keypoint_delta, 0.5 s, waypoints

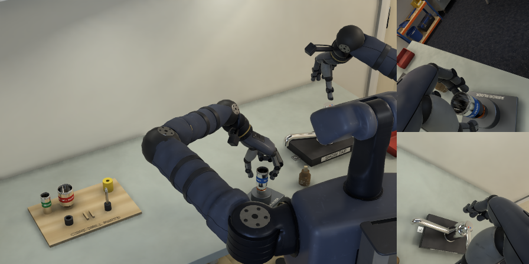R 353 931 1681, 0 100 0, -23 0 97, 96, tips 15 -12 123, 21 106 124, 4 106 125, -13 107 122, -28 104 102. L 173 1135 1534, 0 100 -2, -100 0 3, 45, tips 15 -17 124, 24 -77 125, 6 -77 125, -10 -41 65, -22 -39 58. Camera 2101, 0 54 84, 100 1 0

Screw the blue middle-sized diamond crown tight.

R500500500t500500500 L499499497526501462483500549t500500500i500500500m500500500r500501501l500501502
